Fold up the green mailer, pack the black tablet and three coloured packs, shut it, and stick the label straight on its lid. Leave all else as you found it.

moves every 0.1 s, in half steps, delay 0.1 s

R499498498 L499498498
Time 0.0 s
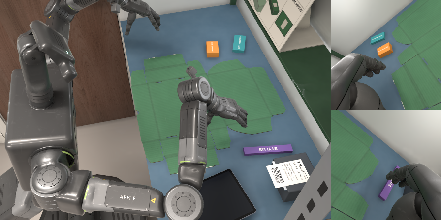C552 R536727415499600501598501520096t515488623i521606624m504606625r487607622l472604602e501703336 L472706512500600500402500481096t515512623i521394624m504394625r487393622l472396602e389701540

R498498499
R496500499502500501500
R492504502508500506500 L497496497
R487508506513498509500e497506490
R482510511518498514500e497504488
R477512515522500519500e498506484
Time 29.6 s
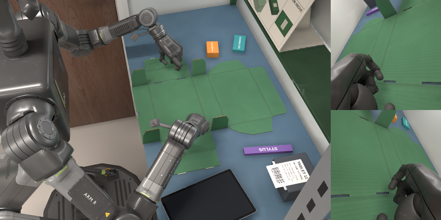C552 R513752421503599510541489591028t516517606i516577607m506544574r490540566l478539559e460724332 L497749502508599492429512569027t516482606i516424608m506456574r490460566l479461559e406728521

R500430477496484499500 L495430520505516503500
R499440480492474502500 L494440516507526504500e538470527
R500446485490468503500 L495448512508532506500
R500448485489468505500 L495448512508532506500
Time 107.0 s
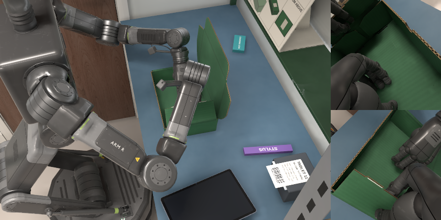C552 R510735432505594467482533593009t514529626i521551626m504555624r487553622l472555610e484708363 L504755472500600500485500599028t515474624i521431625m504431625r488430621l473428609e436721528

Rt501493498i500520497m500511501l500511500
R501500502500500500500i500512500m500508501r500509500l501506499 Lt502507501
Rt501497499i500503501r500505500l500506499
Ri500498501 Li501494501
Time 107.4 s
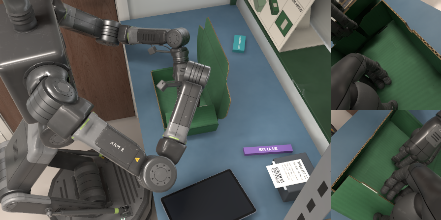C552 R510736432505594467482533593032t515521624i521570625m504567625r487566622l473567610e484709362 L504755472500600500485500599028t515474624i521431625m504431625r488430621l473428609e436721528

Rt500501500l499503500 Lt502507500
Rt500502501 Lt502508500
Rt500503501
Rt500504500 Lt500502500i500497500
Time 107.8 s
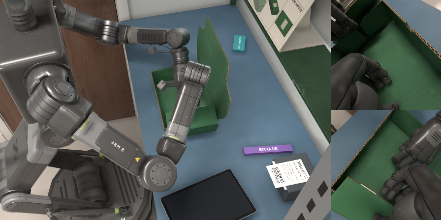C552 R510736432505594467482533593032t515520624i521568625m504568625r487568622l472571609e484709363 L505755472500600500485500599033t517479624i521431625m504431625r488430621l473428609e436721528

Rt500504500 Lt499493500i500502500m500501500
Rt500504500 Lt499486498i499506499m500503499
Rt500504500 Lt500482497i499509499m500504499
hold
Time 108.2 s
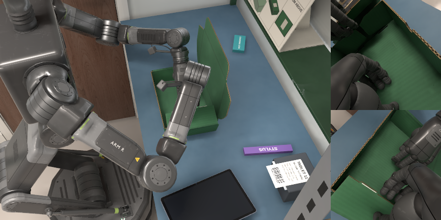C552 R510736432505594467482533593029t515523624i521568625m504568625r487568622l472571609e484709363 L504755472500600500485500599025t516473624i521431625m504433625r488430621l473428609e436721528

R499494496502500499500 Lt499507502i501498501m500497501
R502472470515500502500
R506450440531500506500t499501500 Li501496501
R511446420539500508500 Lt499507501i500497500
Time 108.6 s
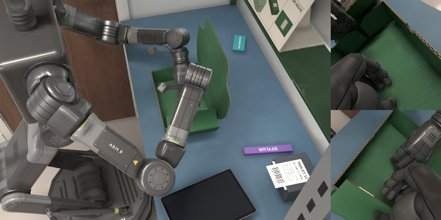C552 R511732429504596474482526595027t515525624i521568625m504568625r487568622l472571609e483708360 L505755472500600499485501599023t516470624i521432625m504431625r488430621l473428609e436721528

R512454414541500507500t500499500 Lt499508501i500497500
R514472409541500507500t501500500 Lt499509501
R514490407542500509500t500501500 Lt499510501
R513512413542500509500t500501500e428502441 Li500496501
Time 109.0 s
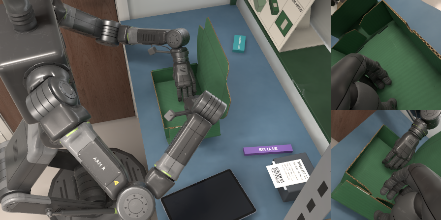C552 R513725412499600503481497598027t515525624i521568625m504568625r487568622l472571609e472704341 L504755472500600500485500599025t515471624i521432625m504431625r488430621l473428609e436721528

R513524426539502508500e436514462 Lt500510501
R506522455524502504500
R502510485509500502500 Lt500508501
hold
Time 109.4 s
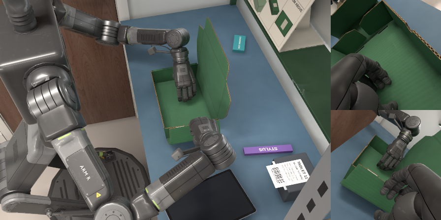C552 R515729400495597526482474595027t515526624i521568625m504568625r487568622l472571609e459705331 L504755472500600500485500599030t515476624i521432625m504431625r488430621l473428609e436721528

Li500495501
R501498502
R503516495504500501500
R508550483513500503500 Lt500505502
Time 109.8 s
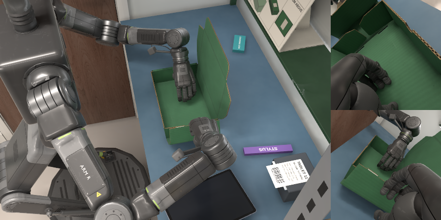C552 R515729400495597526482474595027t515526624i521568625m504568625r487568622l472571609e459706332 L504755472500600500485500599031t515477624i521431625m504430625r488430621l473428609e436721528

R506576486522500504500
R502582499526500505500
R498562523526500505500 Lt500504501i501498501
R493530543524500504500
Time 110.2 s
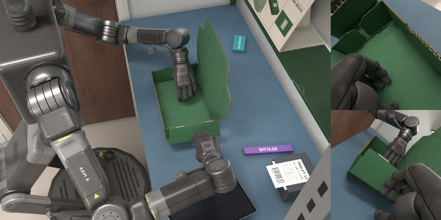C552 R516744399492591541483459589027t515526624i521568625m504568625r487568622l472571609e455713335 L504754472500600501485499599032t515477625i521429626m504430625r488430621l473428609e436721528

R492500552524500504500 Li501499501
R490486546529500507500 Lt500503500
R491482544535500507500
R491486544537500506500 Li501500500
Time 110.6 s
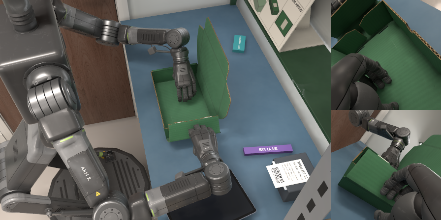C552 R514744409488581557485441580026t515526624i521567625m504568625r487568622l472571609e454720341 L504754472501600500485500599032t515477625i521429626m504430625r488430621l473428609e436721528

R492492548537500506500 Lt500502500i500500499
R495498549537500506500i500501501
R498502552528500505500 Lt499501500i500501500
R501502556511500503500
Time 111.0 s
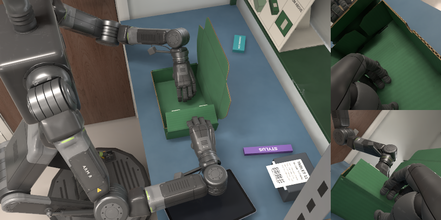C552 R513742419485563576488422562026t515526624i521568626m504567625r487568622l472571609e452728350 L504755472500600501485500599033t515477625i521429625m504430625r488430621l473428609e436721528

R503502549491500498500
R505502532476500496500m499501500 Lt500501500i500502500
R506502515467500494500e518476476 Lt500500501
R507502509463500494500 Li500503500
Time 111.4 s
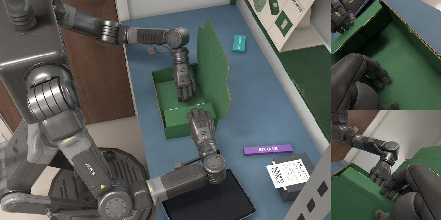C552 R513742427486568572487427567027t515526624i521568626m504569625r487568622l472571609e454729354 L504754472500600500485500599032t515477624i521429626m504430625r488430621l473428609e436721528

R507504511462500492500 Lt500499500
R508506512463500494500i500499499
R508510514463500494500 Li500503500
R510512512463500494500m500499500
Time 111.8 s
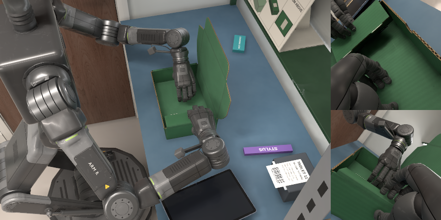C552 R515744428489585552484447583027t515526624i521568625m503569625r487568622l472571609e459724350 L504754472500600500485500599032t515477625i521430626m504430625r488430621l473428609e436721528

R510514512463500494500
R509518510463500494500m501498501 Lt501498500i499503499
R507522511463500494500
R508524508462500492500
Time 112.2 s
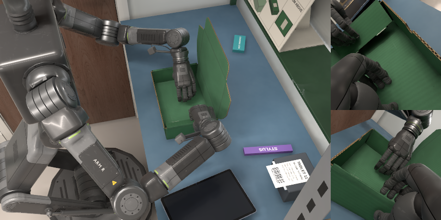C552 R517747429493596528482471594028t515526624i521568625m504569626r487568622l472571609e465720350 L504754472500600500485500599031t515477625i521431626m504430625r488430621l473428609e436721528

R509526504462500492500 Lt501498500
R510528499463500494500m500498499
R509526493472500495500t500505500i500501500r500497500l500495500 Li501500500m500501500
R509524487484502496500r500499500
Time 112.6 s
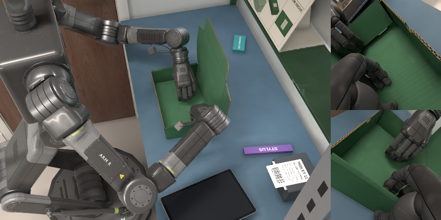C552 R519752428498600503481496598028t515526624i521570625m504569626r487568622l472570609e471717353 L504755472500600501485499599029t515476624i520432625m504430625r488430621l473428609e436721528

R508518485t500505500m500499499l500494500 Li501500500
Rt500504500i499500500l500494500 Li500499500
R504506491498500501500t500504500m500499500l500499500
Rt500504500i499500500m499500500 Lt501500500
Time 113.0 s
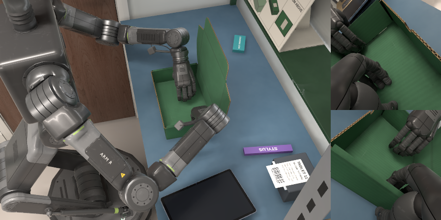C552 R519754427500600500481500598024t515532624i521571625m505571625r487569622l472565610e472716353 L504755472501600501485499599028t515475624i521432625m504431625r488430621l473428609e436721528

Rt500504500i501500500
Rt500504500m500499500 Li500498501
Rt499504500m500499500r501498499
R503506495t499504500i500499500
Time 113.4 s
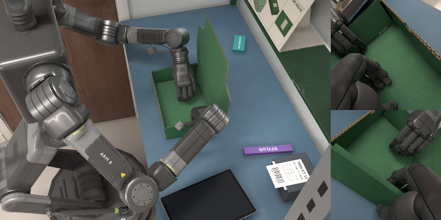C552 R519754427500600499480501598020t516537625i522573625m504572626r487570622l472566610e472716353 L504755472501600501485499599028t515475624i521432625m504431625r488430621l473428609e436721528

Rt500504500
Rt501506497i499496499m500497499r500498500l500502499 Li500497500
Rt502520491i499488497m500493498r500497499
Rt504531483i499481495m500489496r500495499l500501500 Lt501500500i500496501
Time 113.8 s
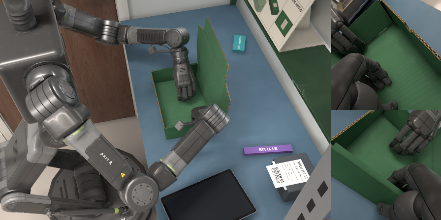C552 R520754427500600499480501598017t515540624i521572625m504572626r488571622l473568609e472716353 L504755472500600500485500599029t515475624i521432625m504431625r488430621l473428609e436721528

Rt504532482i499480494m500488496r500494499l500498500
Rt504528484r500494499l500498500 Lm501500500
Rr500494499 Li500496501
Rt504525486i500484495r500494499 Li500495501m500499500
